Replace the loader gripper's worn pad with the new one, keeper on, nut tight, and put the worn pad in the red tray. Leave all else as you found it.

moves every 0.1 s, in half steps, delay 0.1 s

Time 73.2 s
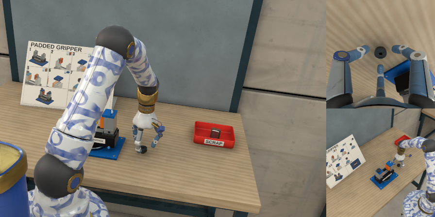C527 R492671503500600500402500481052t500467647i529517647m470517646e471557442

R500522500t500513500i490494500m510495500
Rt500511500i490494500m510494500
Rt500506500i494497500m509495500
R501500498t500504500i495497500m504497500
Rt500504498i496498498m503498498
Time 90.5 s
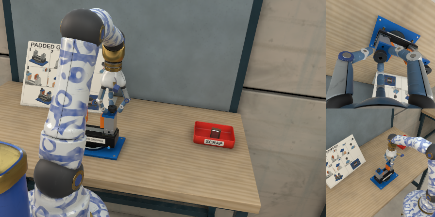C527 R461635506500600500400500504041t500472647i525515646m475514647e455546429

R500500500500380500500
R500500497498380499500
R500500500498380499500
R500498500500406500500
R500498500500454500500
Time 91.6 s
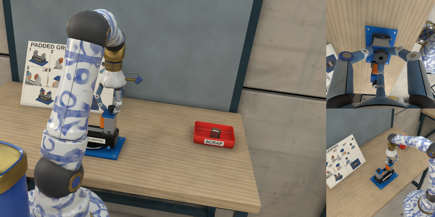C527 R461635506500600499449499414036t500474647i523513646m478513647e457547428

R500500500500522500500t500503499i496497499m505497499
R500500500500534500500t500506496i491495495m510494495
R500500500502550501500t500511494i484492492m515490491
R500500500502576501500i484493492m515490491
R500498500500598500500
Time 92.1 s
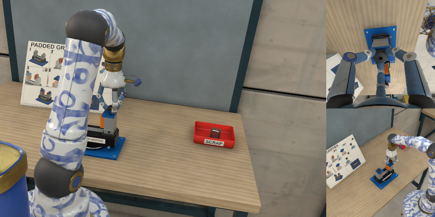C527 R461635506499600500423500436025t500480646i519510646m483511646e456546428

R500498500500608500500m514490492
R500498500502610501500
R500498500502612501500
R502498501500612500500
R500498500500610500500
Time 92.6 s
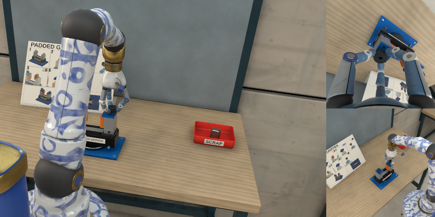C527 R461635506500600500405500530025t500479646i519510646m483511646e454546428

R500498500502610501500
R500498500502612501500m513489492
R500498500500610503500
R500498500500610503500
R500498500500610500500
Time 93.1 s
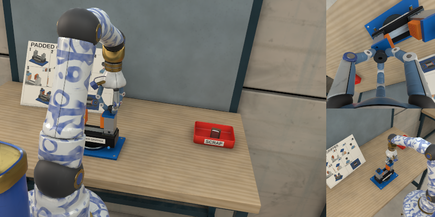C527 R461635506500600500477500597025t500479646i519510646m483510646e451546429

R500498500500612500500
R500498500502610501500
R500498500502610501500
R500498500502612501500
R500498500500612500500
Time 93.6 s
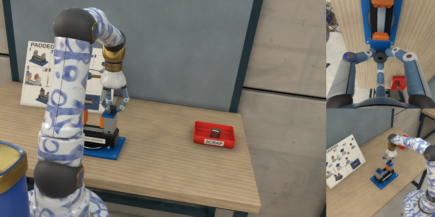C527 R461635506500600500572500570025t500479646i518510646m482510646e449546429

R500498500500610500500
R500498500502610501500
R498498499502612501500
R498498499502612501500
R500498500500610500500
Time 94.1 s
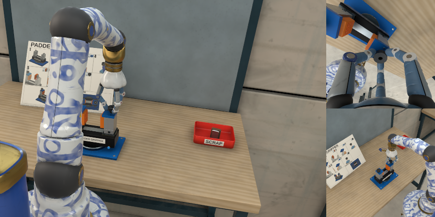C527 R461635506500600500597500474025t500480646i518510646m482510646e447546429

R500498500500610500500
R499500502500610500500
R497500500502610501500
R499498502502604501500
R500498500500566500500
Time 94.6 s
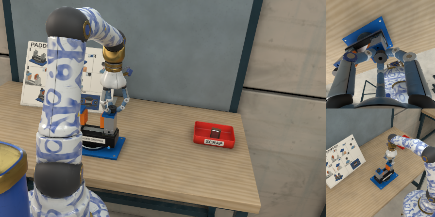C527 R461635506500600500528500404025t500480646i518510646m482510646e445546430

Rm514488491
hold
hold
R499498502500492500500t500505498i493497497m507494496
R499498502500482500500t500501500i499500500m501500500
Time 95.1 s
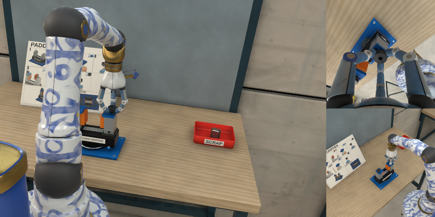C527 R461635506500600500510500400025t500480646i518511646m482510646e444546430

R499500502500462500500t500499500i501500500m500501500
R500500500500440500500t500498500i502500500m499501500
R500500500500414500500t500497500m499501500
R500500500500392500500t500497500i502501500m498501500
R501498498498382499500t500495500i504502500m495503500
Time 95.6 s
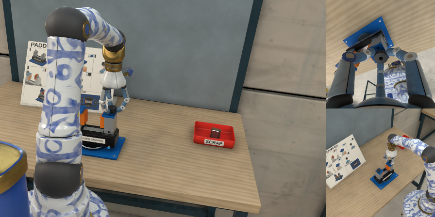C527 R461635506500600500560500420031t500477646i520512646m480511647e446546430

R501498498500378497500i504502500m495503500
R500500500500380500500t500497500m497502500
R500500500500380500500
R502500501500380500500
R501500498500380500500
